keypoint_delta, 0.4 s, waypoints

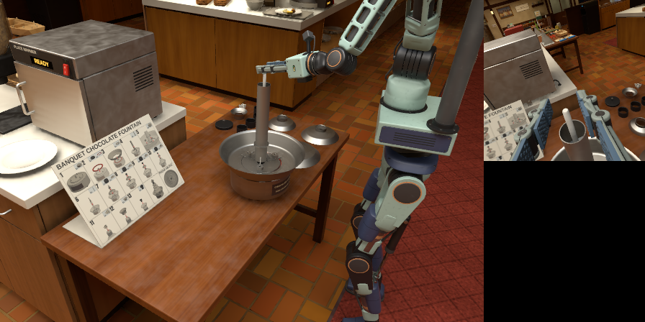R 89 442 1245, -67 31 68, 71 0 70, 40. Base. Camera 923, 1 54 84, 100 -1 0

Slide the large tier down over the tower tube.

R496469531490512488521512513
